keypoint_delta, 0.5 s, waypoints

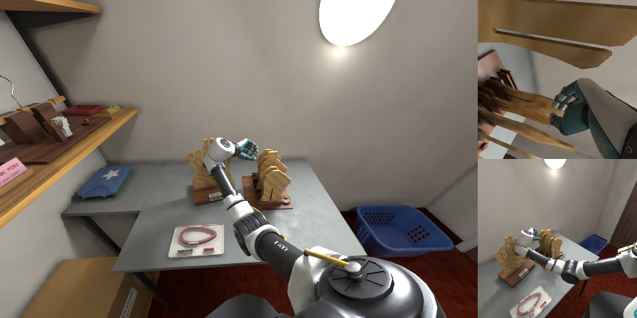R 79 461 614, 82 56 6, -7 0 100, 10, tips 16 38 123, 21 61 125, 4 64 125, -12 63 121, -27 66 109. Base. Head -33 36. Camera 696, 1 61 79, 100 -1 0

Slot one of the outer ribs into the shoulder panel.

R500530500510484496509485507t499494502i500501501m500499501r500501500l500500500 B500500500
